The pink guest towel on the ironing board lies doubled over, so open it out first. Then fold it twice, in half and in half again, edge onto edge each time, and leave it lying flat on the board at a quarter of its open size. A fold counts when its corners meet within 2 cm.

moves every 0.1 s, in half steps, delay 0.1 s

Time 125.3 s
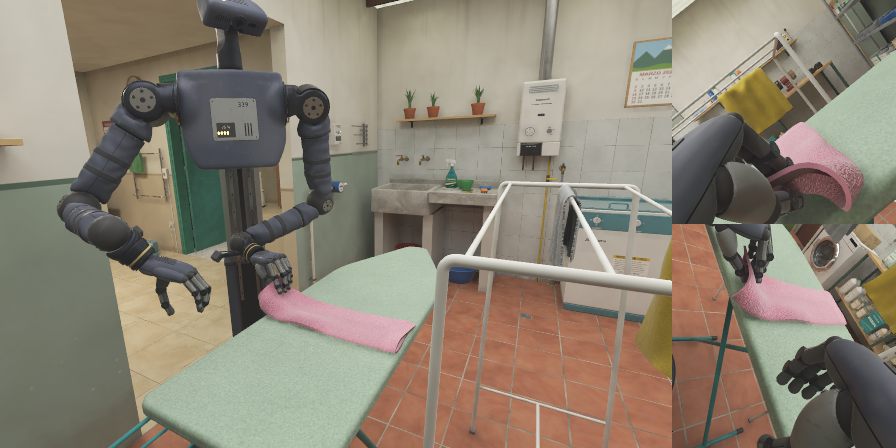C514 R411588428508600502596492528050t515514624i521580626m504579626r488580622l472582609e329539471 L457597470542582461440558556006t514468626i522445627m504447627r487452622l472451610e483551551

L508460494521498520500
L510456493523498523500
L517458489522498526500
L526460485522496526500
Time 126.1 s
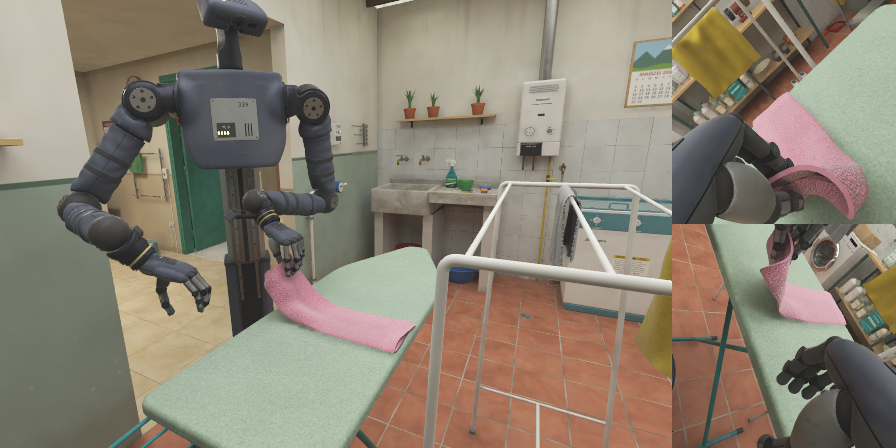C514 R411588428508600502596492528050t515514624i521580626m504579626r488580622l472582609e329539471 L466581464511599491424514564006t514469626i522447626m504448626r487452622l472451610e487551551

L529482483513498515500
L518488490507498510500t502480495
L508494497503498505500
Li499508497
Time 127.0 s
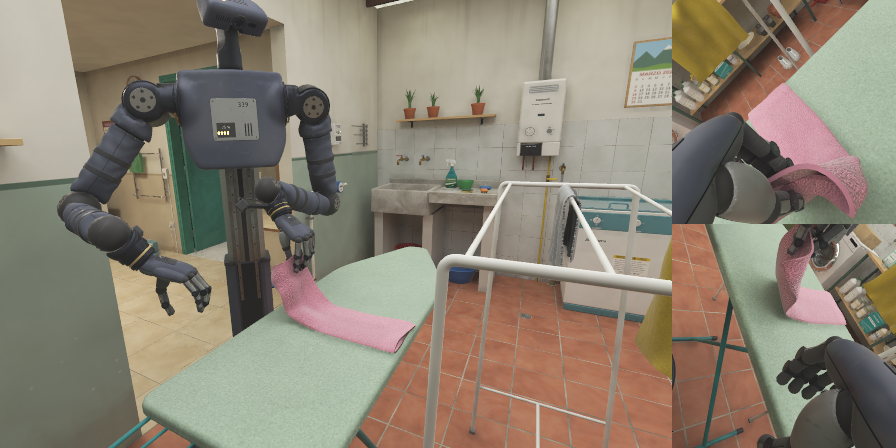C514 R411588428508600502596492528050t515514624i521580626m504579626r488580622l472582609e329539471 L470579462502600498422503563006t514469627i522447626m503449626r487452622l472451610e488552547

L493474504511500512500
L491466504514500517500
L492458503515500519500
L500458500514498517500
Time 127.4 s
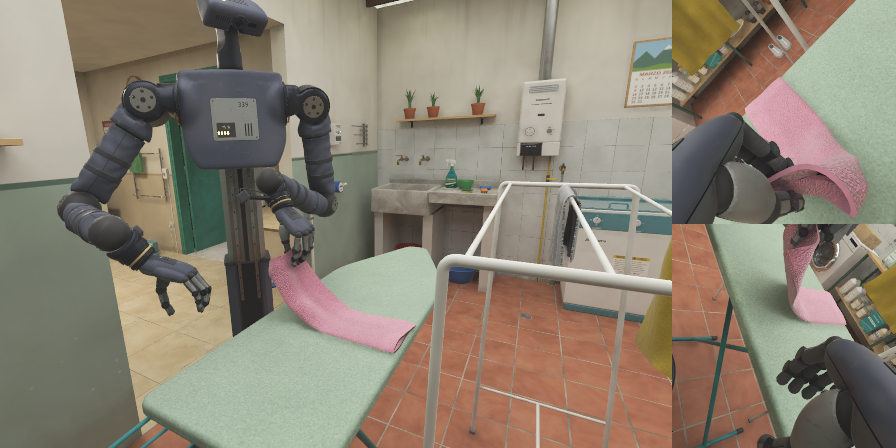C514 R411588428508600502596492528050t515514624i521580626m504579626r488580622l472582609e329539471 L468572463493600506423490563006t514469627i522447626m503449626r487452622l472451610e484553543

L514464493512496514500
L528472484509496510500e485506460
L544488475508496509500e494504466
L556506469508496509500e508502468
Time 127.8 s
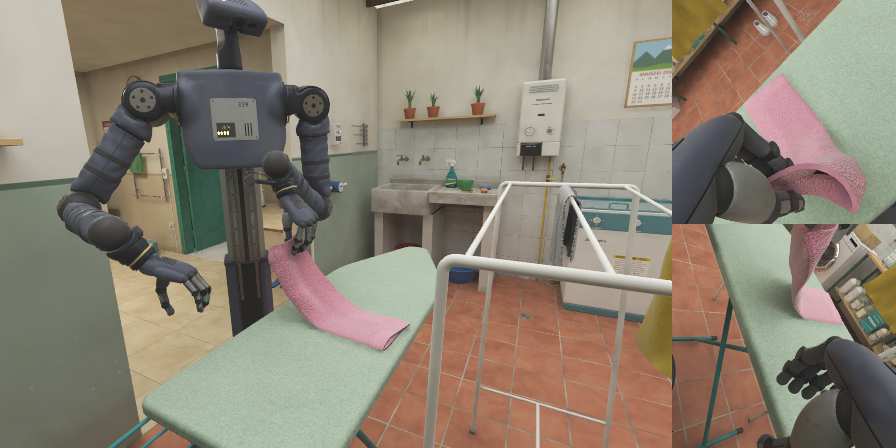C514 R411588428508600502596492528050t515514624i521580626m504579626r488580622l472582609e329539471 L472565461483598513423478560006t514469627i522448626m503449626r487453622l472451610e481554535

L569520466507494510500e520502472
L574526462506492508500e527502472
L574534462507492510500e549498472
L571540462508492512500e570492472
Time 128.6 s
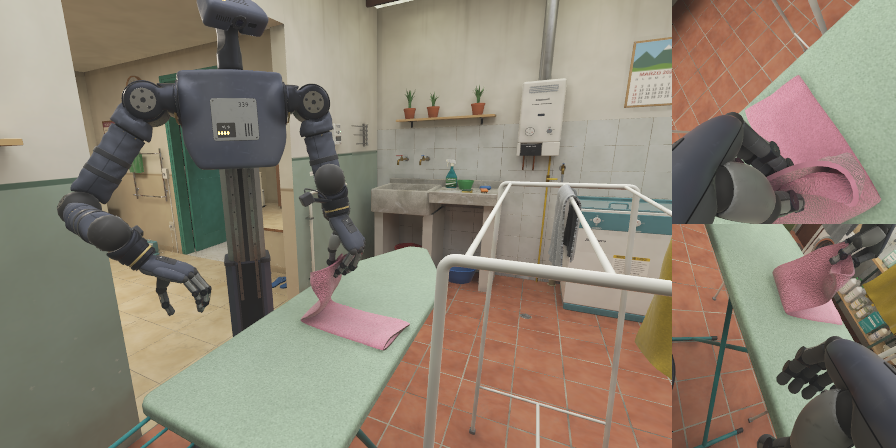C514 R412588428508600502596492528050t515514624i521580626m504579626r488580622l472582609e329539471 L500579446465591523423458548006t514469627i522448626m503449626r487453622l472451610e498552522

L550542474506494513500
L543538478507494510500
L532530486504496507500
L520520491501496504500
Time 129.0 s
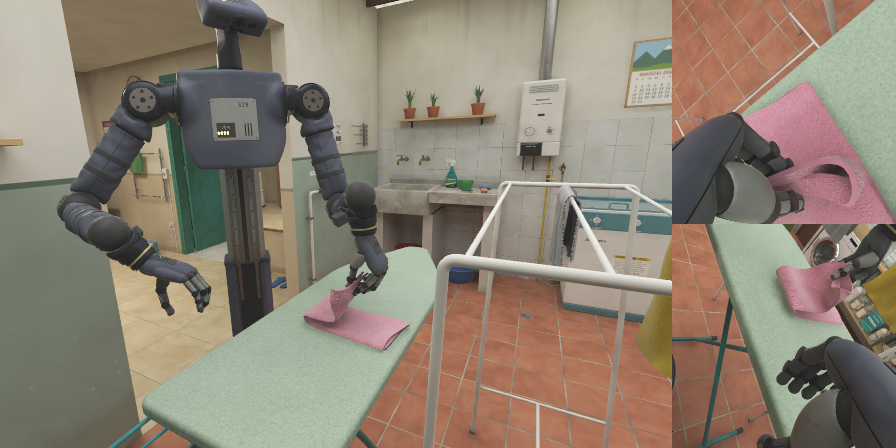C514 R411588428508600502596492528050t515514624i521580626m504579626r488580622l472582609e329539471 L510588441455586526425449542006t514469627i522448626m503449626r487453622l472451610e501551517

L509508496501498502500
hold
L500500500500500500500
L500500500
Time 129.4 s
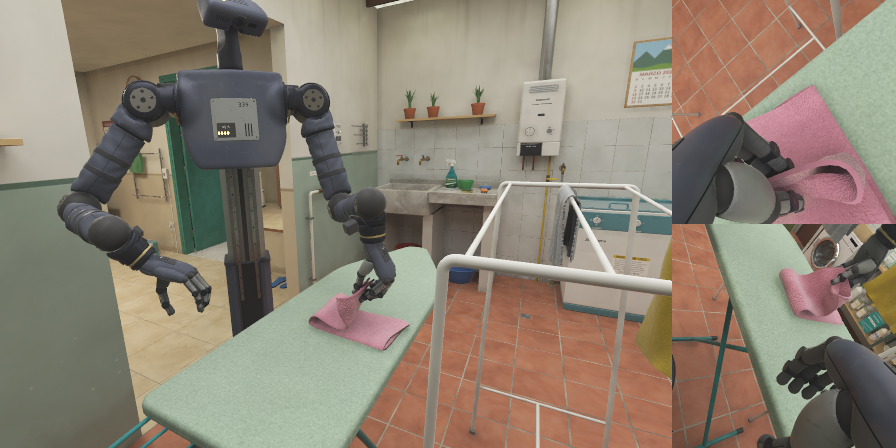C514 R411588428508600502596492528050t515514624i521580626m504579626r488580622l472582609e329539471 L512590440454585526426447541006t514469627i522448626m503449626r487453622l472451610e501551516

hold
hold
hold
L504502499499500503500
L513508498497498507500
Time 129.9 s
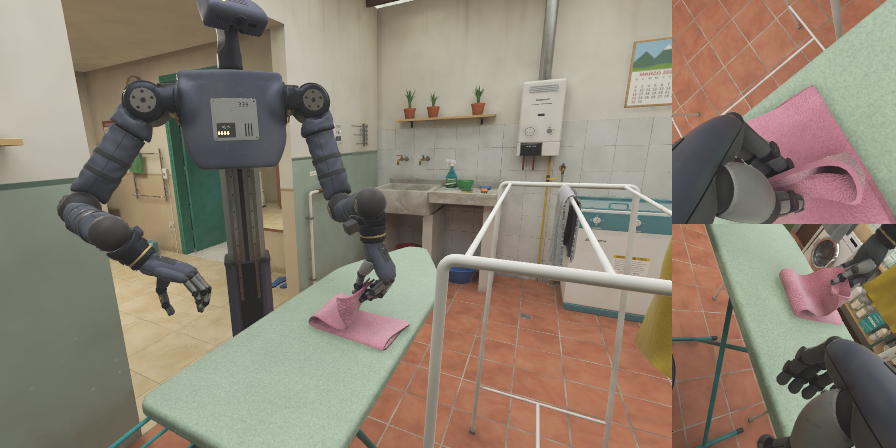C514 R411588428508600502596492528050t515514624i521580626m504579626r488580622l472582609e329539471 L512590440454585526426447541006t514469627i522448626m503449626r487453622l472451610e502551516

L527514494495496511500
L538520491493496514500
L542522491491494518500
L542524491492494520500
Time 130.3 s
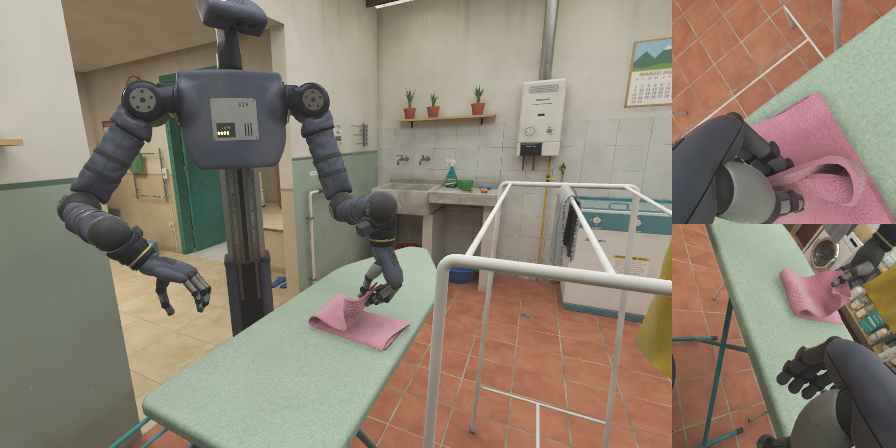C514 R411588428508600502596492528050t515514624i521580626m504579626r488580622l472582609e329539471 L518593438446581521430442542006t514469627i522448626m503449626r487453622l472451610e504550515

L538524491492494517500
L532522493493496514500
L525520495495496513500
L522518497496496512500
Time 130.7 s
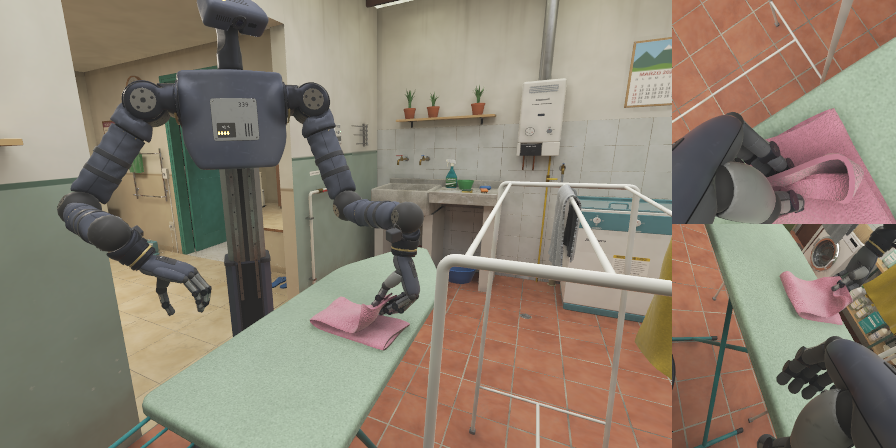C514 R411588428508600502596492528050t515514624i521580626m504579626r488580622l472582609e329539471 L525598437435575515436436542006t514469627i522448626m503449626r487453622l472451610e507548513

L516514499496496508500
L509510499498498504500
hold
L502500499
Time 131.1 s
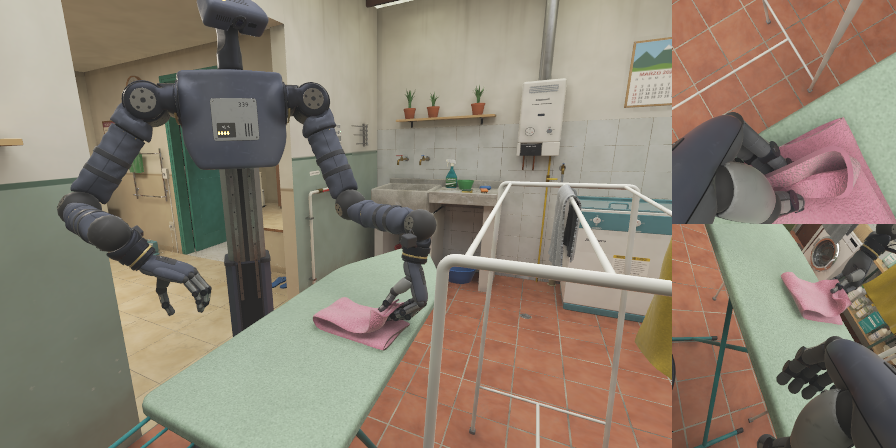C514 R411588428508600502596492528050t515514624i521580626m504579626r488580622l472582609e329539471 L527600436431571512439433542006t514469627i522448626m503449626r487453622l472451610e508548512

hold
hold
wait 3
L501502494501500502500
L503504491
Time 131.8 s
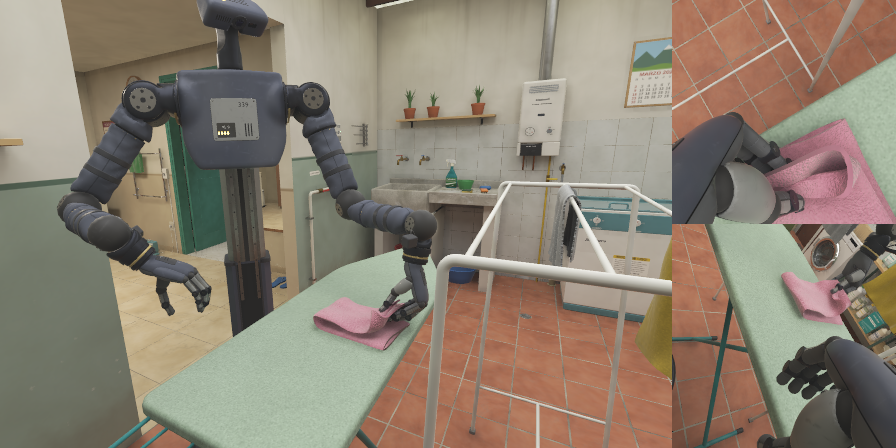C514 R411588428508600502596492528050t515514624i521580626m504579626r488580622l472582609e329539471 L528600436431571512438433542006t514469627i522448626m503449626r487453622l472451610e508548511

hold
hold
hold
hold
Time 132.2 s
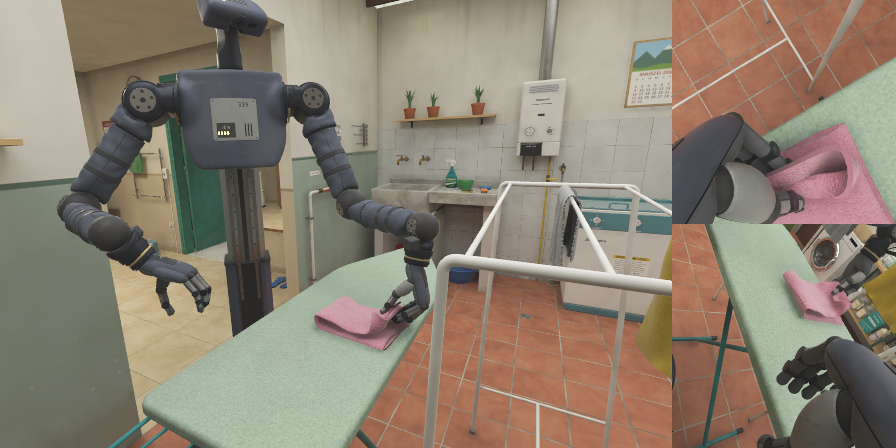C514 R411588428508600502596492528050t515514624i521580626m504579626r488580622l472582609e329539471 L528601435431571512439433542006t514469627i522448626m503449626r487453622l472451610e508547510

hold
L502500499l500499500
L503500498t501488496i499500499m500497500r499493501l499494501
L505498497t501503498i500484502m500488500r499483501l498479501
L505496497t501514498i500478500m501476500r499474500l500476501
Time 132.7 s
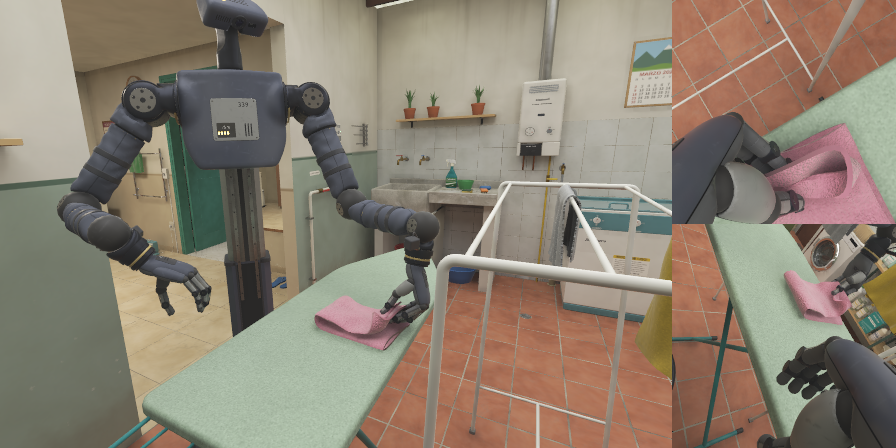C514 R411588428508600502596492528050t515514624i521580626m504579626r488580622l472582609e329539471 L528601434431571512439433542007t514469626i521446626m503447626r487449622l472448610e509547510

L507494496499500498500t501517498i500481499r501481500l501478499
L508494494499502496500i499487498m501485500r502490499l502488499
L510494491500504493500t500505500r501492499l501492498
L512494489500506490500t500501500
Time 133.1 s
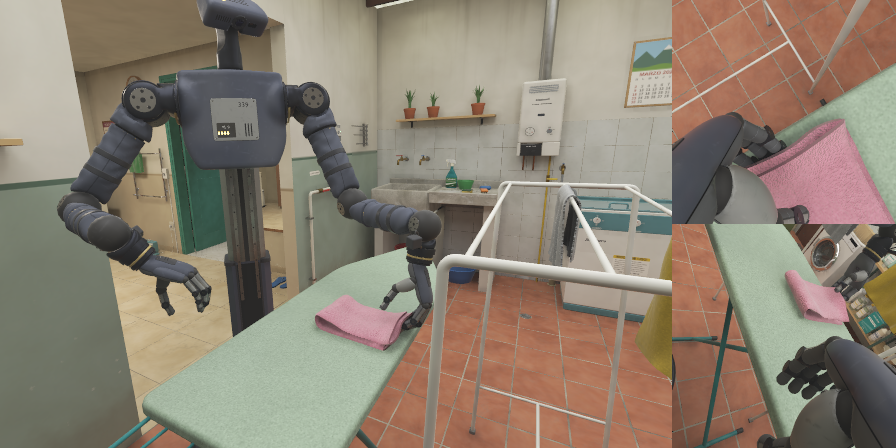C514 R411588428508600502596492528050t515514624i521580626m504579626r488580622l472582609e329539471 L530600433432572513438434543044t515484624i521424626m504424626r488428622l472423610e510546509

L517494489500506486500
L517492489499506484500l500499500
L517488486499506484500i501501500
L517486486499506484500
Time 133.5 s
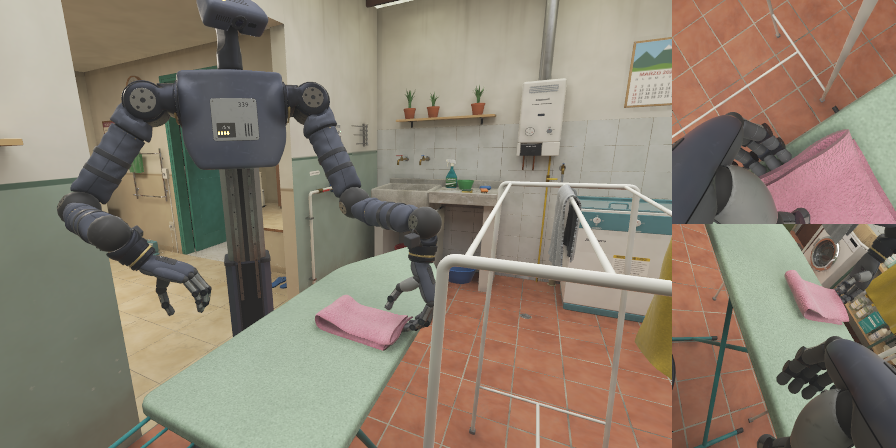C514 R411588428508600502596492528050t515514624i521580626m504579626r488580622l472582609e329539471 L534599431441579515434441546046t515484624i520422625m504423626r487422621l472420609e511545507

L514478488499506481500
L510468491498506479500
L504458495499506477500
L497452499500506478500
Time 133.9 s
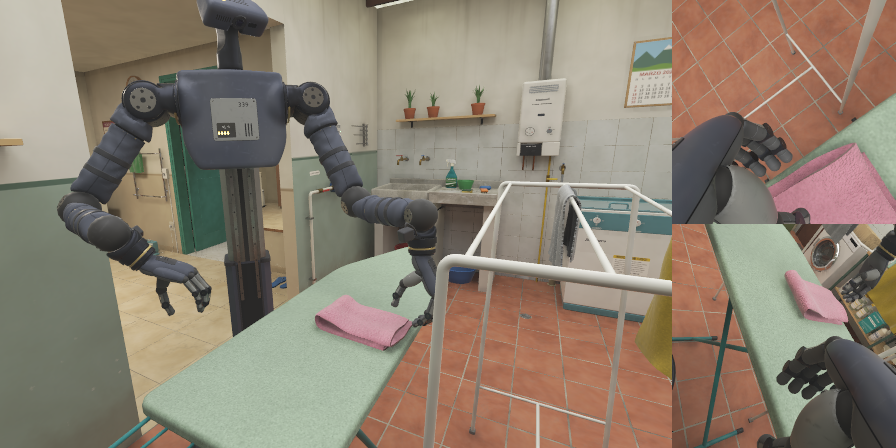C514 R411588428508600502596492528050t515514624i521580626m504579626r488580622l472582609e329539471 L537593429453587517428451549046t515484624i521423626m504423626r487422621l473420609e512545508

L494454502499506481500
L493462504499504484500
L495478503500502490500
L497492502
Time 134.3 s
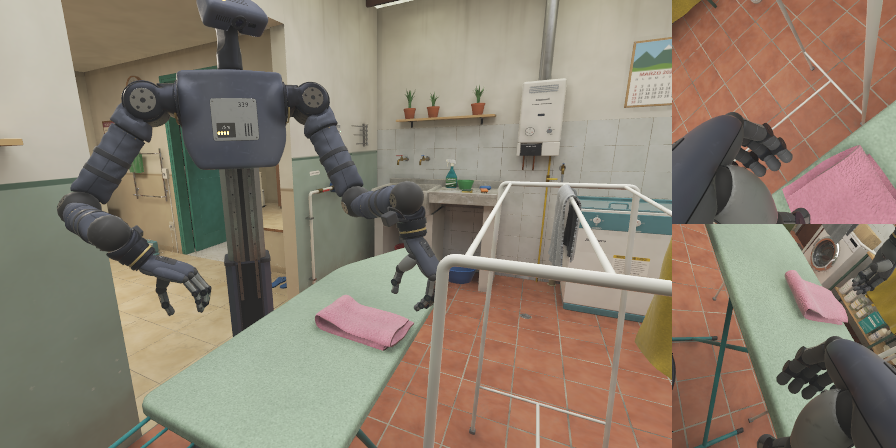C514 R411588428508600502596492528050t515514624i521580626m504579626r488580622l472582609e329539471 L536585429466592518424462552046t515484624i521423626m504423626r487422621l473420609e513545510

hold
hold
L503516501499498506500
L505532504498494511500
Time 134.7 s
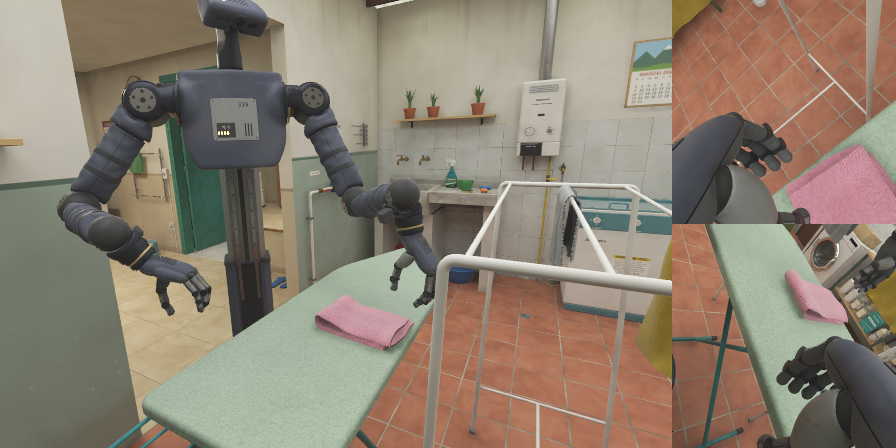C514 R411588428508600502596492528050t515514624i521580626m504579626r488580622l472582609e329539471 L536584429466592518424462552046t515484624i521423626m504423626r487422621l473420609e513545510

L506550508498490516500
L505560511498488518500
L503560508498490516500
L501550504500496510500
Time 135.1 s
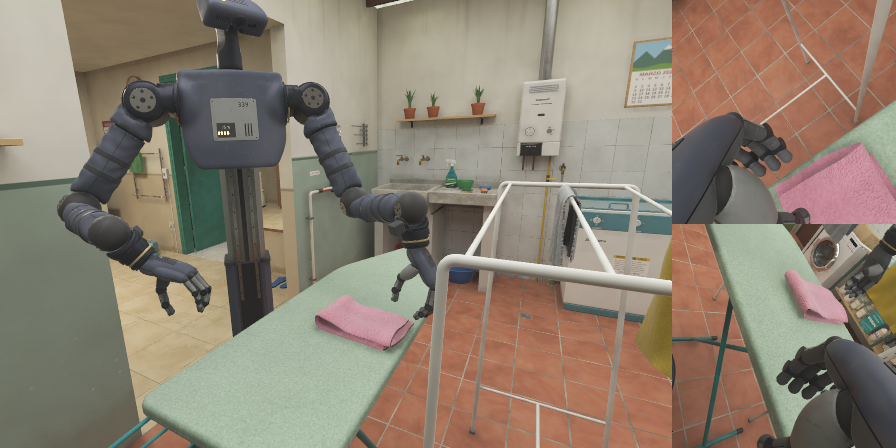C514 R411588428508600502596492528050t515514624i521580626m504579626r488580622l472582609e329539471 L537595431454588514425454547046t515484624i521423626m504423626r487422621l473420609e511546511

L498536501502498506500
L497526502
L493516504
L490506507500500500500
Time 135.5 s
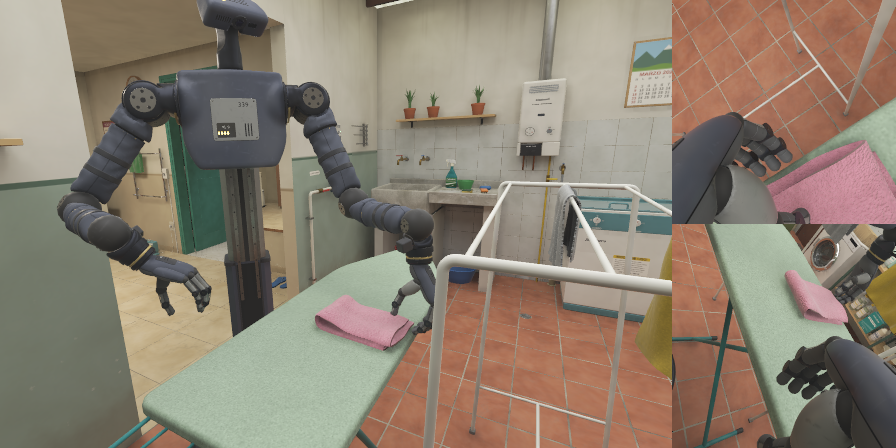C514 R411588428508600502596492528050t515514624i521580626m504579626r488580622l472582609e329539471 L536603431451586514426450546046t515484624i521423626m504423626r487422621l473420609e510547510

L490500507
L490498507
L491500504
L492500503
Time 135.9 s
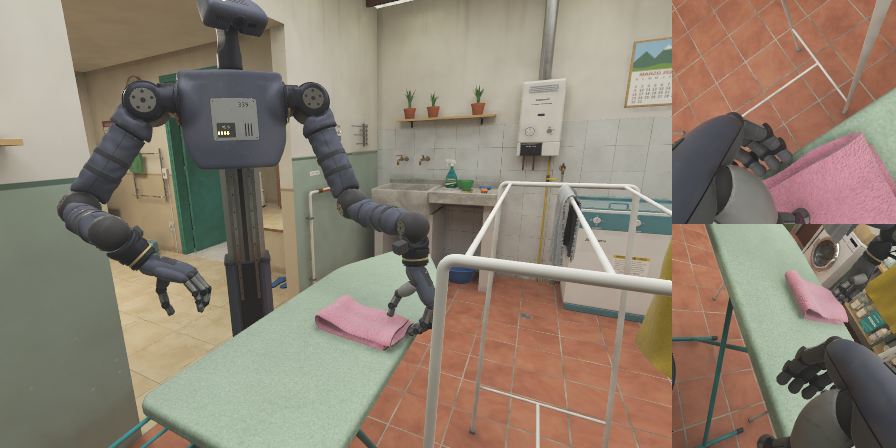C514 R411588428508600502596492528050t515514624i521580626m504579626r488580622l472582609e329539471 L534603433451586514426450546046t515484624i521423626m504423626r487422621l473420609e509548512

hold
hold
hold
L498496501
L498494504
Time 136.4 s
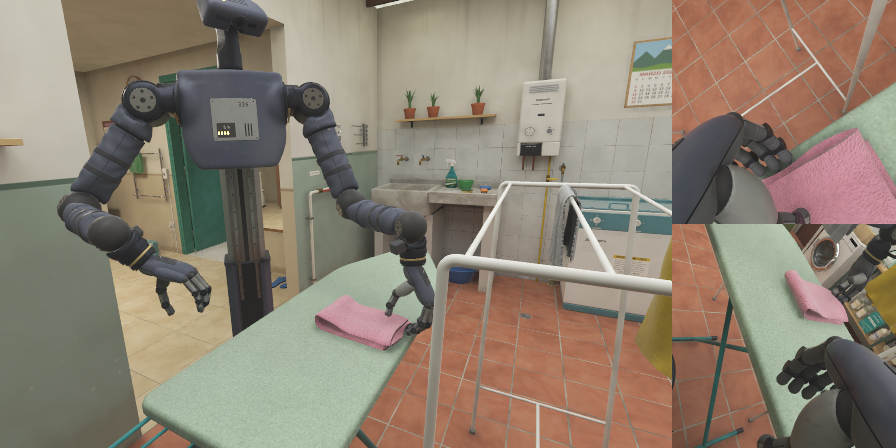C514 R411588428508600502596492528050t515514624i521580626m504579626r488580622l472582609e329539471 L533603433451586514426450546046t515484624i521423626m504423626r487422621l473420609e508548512

L498492504
L498492501
L498492501
L500494500500502500500
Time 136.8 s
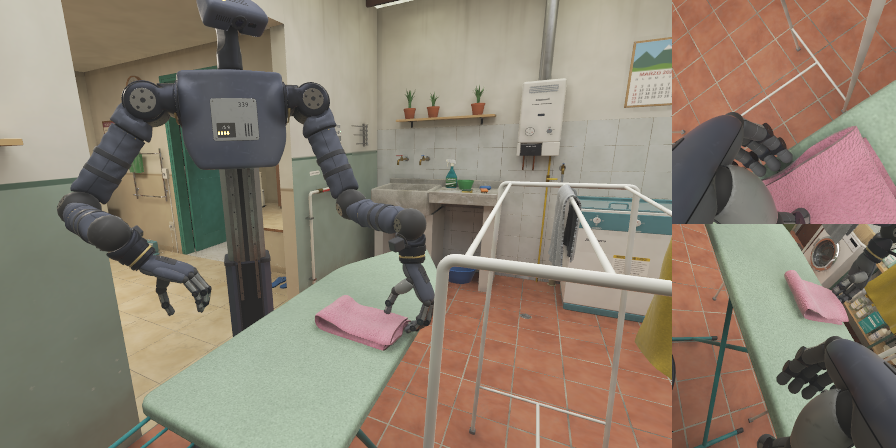C514 R411588428508600502596492528050t515514624i521580626m504579626r488580622l472582609e329539471 L533601433451586514426450546046t515484624i521423626m504423626r487422621l473420609e508548513

L506496498
L510496493
L513486494
L513472494
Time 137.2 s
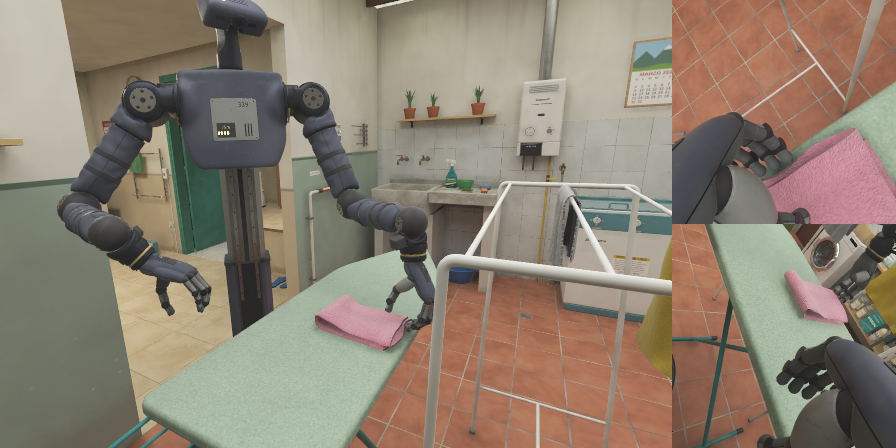C514 R411588428508600502596492528050t515514624i521580626m504579626r488580622l472582609e329539471 L534600433451586515427450546046t515484624i521423626m504423626r487422621l473420609e510547512

L505454497496500493500
L496444501492500488500
L493460504
L497484502498500497500
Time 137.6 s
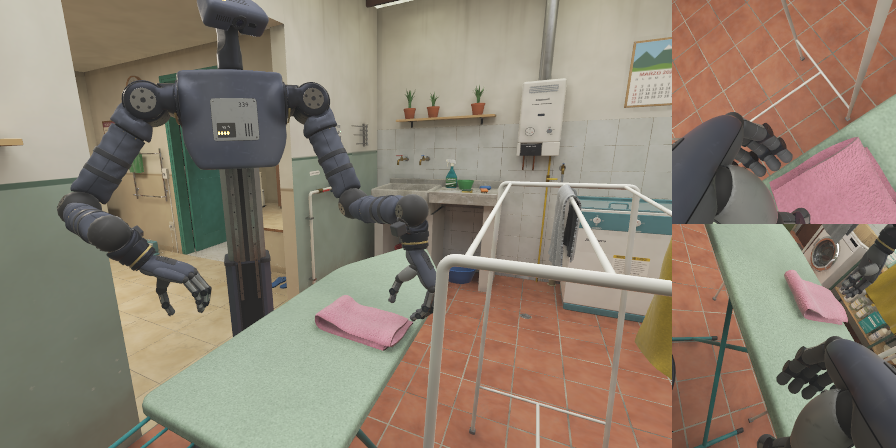C514 R411588428508600502596492528050t515514624i521580626m504579626r488580622l472582609e329539471 L535591432455589512424456548046t515484624i521423626m504423626r487422621l473420609e510547514

hold
hold
hold
hold
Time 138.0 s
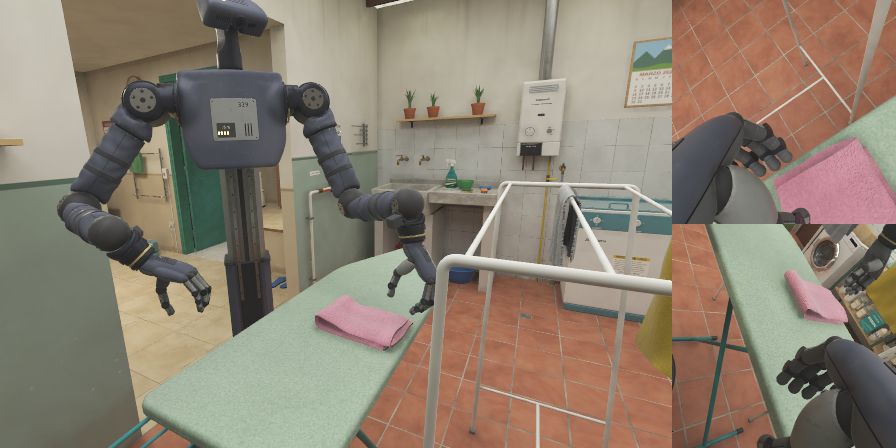C514 R411588428508600502596492528050t515514624i521580626m504579626r488580622l472582609e329539471 L535590432456589511424456548046t515484624i521423626m504423626r487422621l473420609e510547514

L498494508501502497500
L498488516501506494500
L497478528503510491500
L496468541505516487500
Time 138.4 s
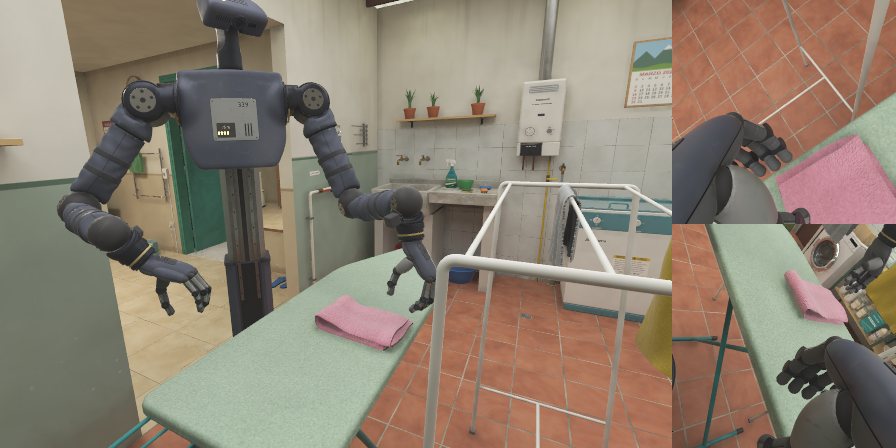C514 R411588428508600502596492528050t515514624i521580626m504579626r488580622l472582609e329539471 L535588434459590513424458550046t515484624i521423626m504423626r487422621l473420609e511548517

L493462553506518484500
L488460561505518487500
L484462569506518491500e518494563
L481466576505516497500
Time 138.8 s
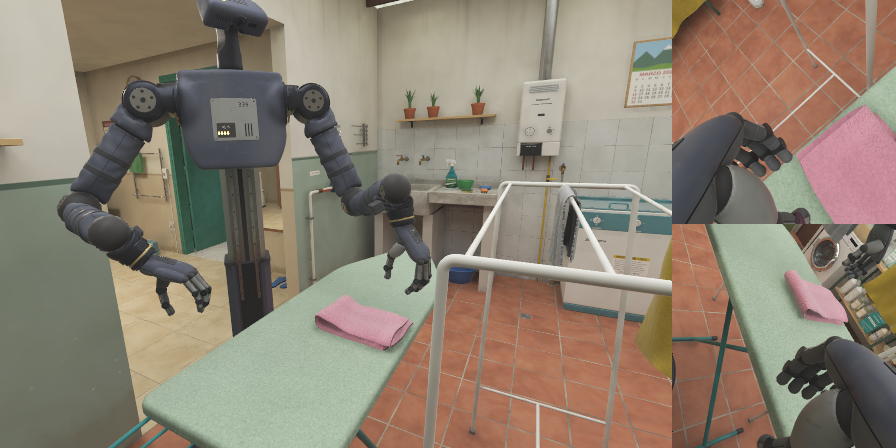C514 R411588428508600502596492528050t515514624i521580626m504579626r488580622l472582609e329539471 L533580446471593521427464558046t515484624i521423626m504423626r487422621l473420609e514547528

L480472581506514501500
L477474583505512504500
L475474584503512505500
L477474583503512505500
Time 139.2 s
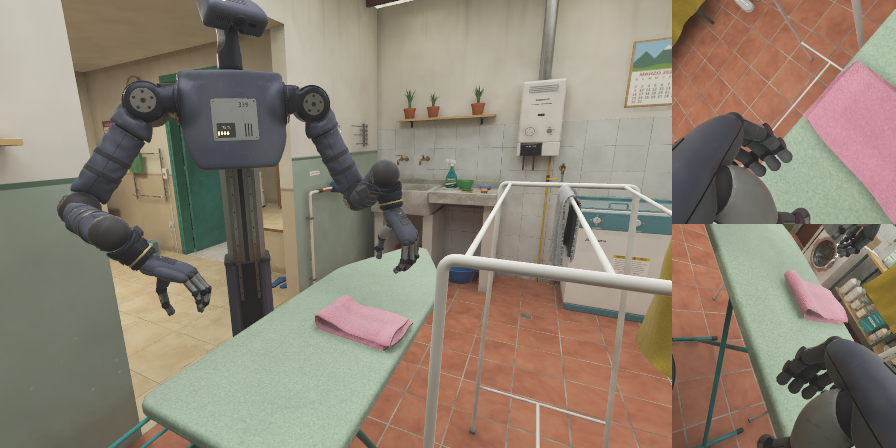C514 R411588428508600502596492528050t515514624i521580626m504579626r488580622l472582609e329539471 L529574464473593527433462564046t515484624i521423626m504423626r487422621l473420609e514545544

L478476578505510504500
L479480569505510504500
L486486551505508504500
L491490530
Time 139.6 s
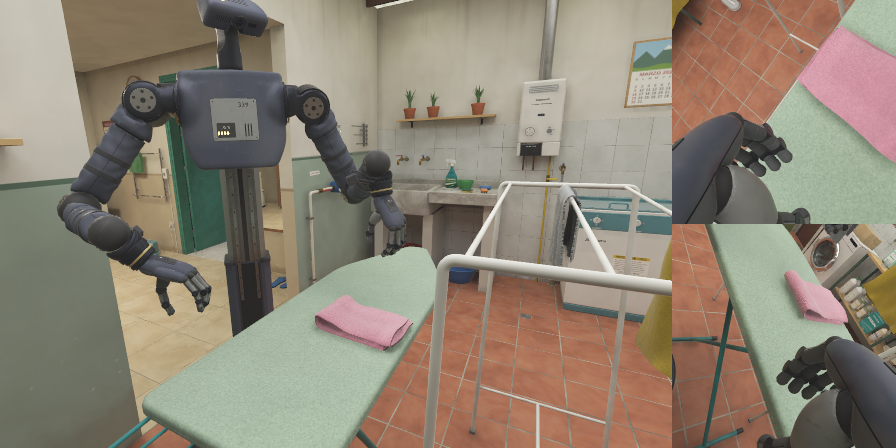C514 R411588428508600502596492528050t515514624i521580626m504579626r488580622l472582609e329539471 L524569480473591531439459568046t515484624i521423626m504423626r487422621l473420609e512542557

L495496513
L498500504
hold
hold
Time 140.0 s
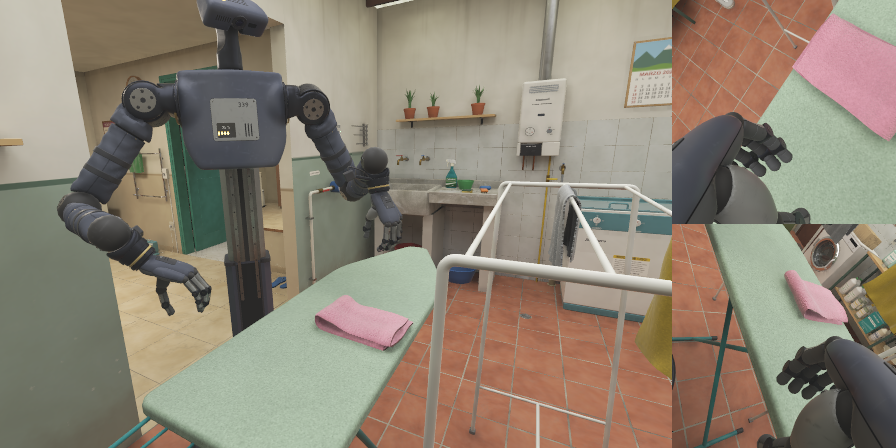C514 R411588428508600502596492528050t515514624i521580626m504579626r488580622l472582609e329539471 L523569483472591532440458568046t515484624i521423626m504423626r487422621l473420609e511541559

hold
hold
hold
hold
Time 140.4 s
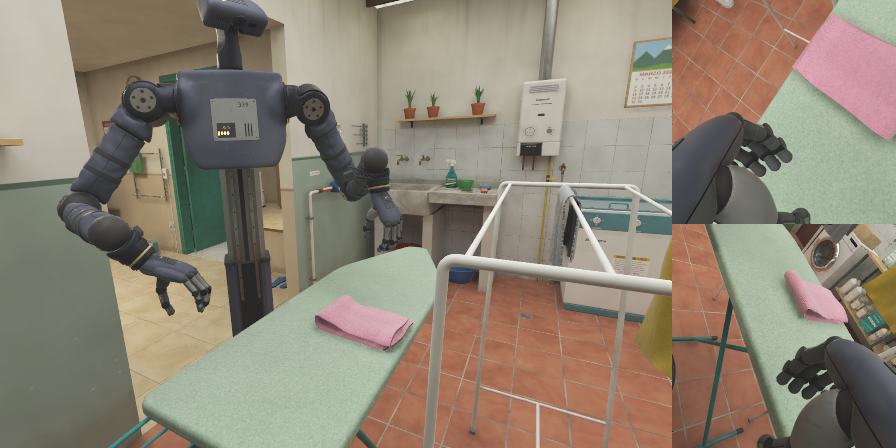C514 R411588428508600502596492528050t515514624i521580626m504579626r488580622l472582609e329539471 L523569483472591532440458568046t515484624i521423626m504423626r487422621l473420609e511541558

hold
hold
hold
hold
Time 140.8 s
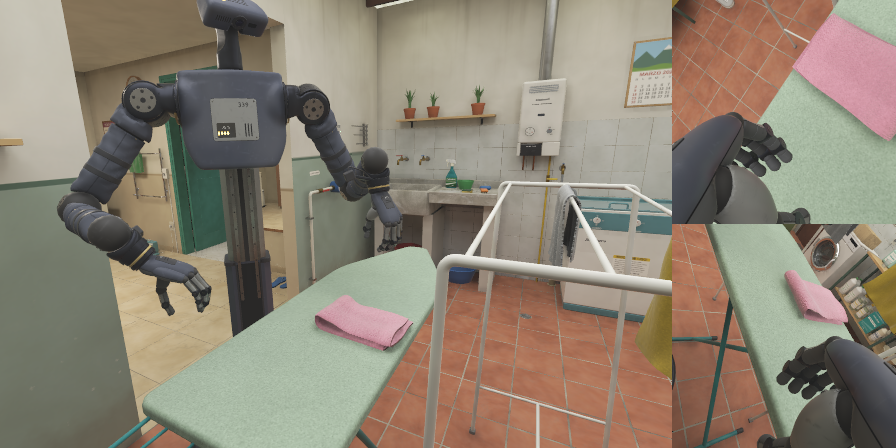C514 R411588428508600502596492528050t515514624i521580626m504579626r488580622l472582609e329539471 L523569483472591532440458568046t515484624i521423626m504423626r487422621l473420609e511541558

done
